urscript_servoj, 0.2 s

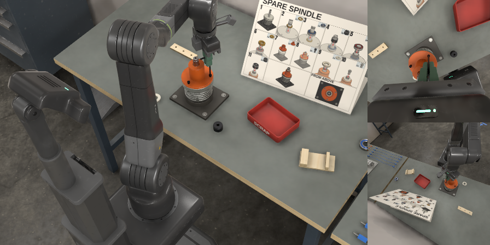R joints -21 19 87 0 74 -133, 482 90 195, 1 0 -100, -44 -90 0, 4. Torso joints 421. Base. Camera -405 -671 1349, 43 45 -78, 64 -77 -9
servoj([-0.3644, 0.3299, 1.5157, -0.0057, 1.2903, -2.3243])
rq_move(245)
set_torso([0.421])
set_base([0.000, 0.000, 0.0000])

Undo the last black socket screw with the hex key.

servoj([-0.3572, 0.3273, 1.5194, -0.0026, 1.2878, -2.8122])
rq_move(255)
set_base([0.000, 0.000, 0.0002])
